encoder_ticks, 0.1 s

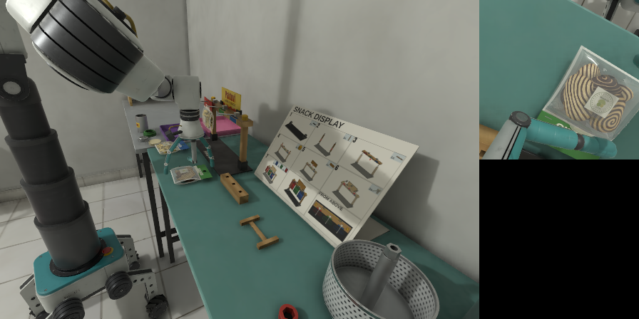R joints 21 62 -60 119 48 -75 -17, 379 -311 34, 0 0 -100, 32 95 0, 153, tips 0 53 155, 85 49 199, -85 49 199. Torso joints 495. Base. Camera 29 -911 441, 62 65 -45, 74 -67 4
2285,2754,1364,3406,2592,1189,1858,153,0,53,155,85,49,199,-85,49,199,495,0,0,2048

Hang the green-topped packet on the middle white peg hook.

2275,2739,1356,3378,2573,1208,1853,153,0,53,155,85,49,199,-85,49,199,495,0,0,2048
